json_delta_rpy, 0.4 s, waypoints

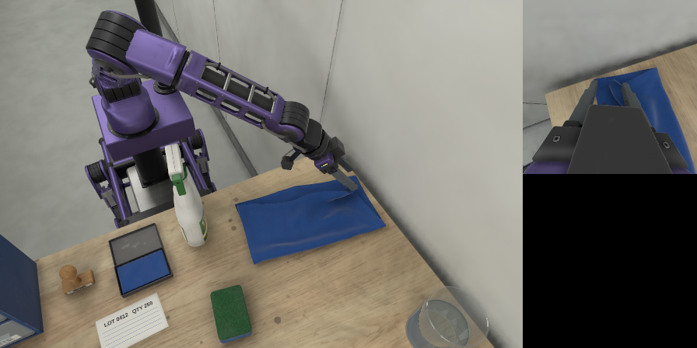R 537 431 49, 28 58 -77, 91 -42 1, 46. Camera 915 10 751, -54 26 -80, 43 90 0

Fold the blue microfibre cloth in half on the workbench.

{"arm": {"position": {"x": -10.3, "y": 1.9, "z": 20.3}, "rotation": {"roll": -12.0, "pitch": 4.0, "yaw": 23.2}}}
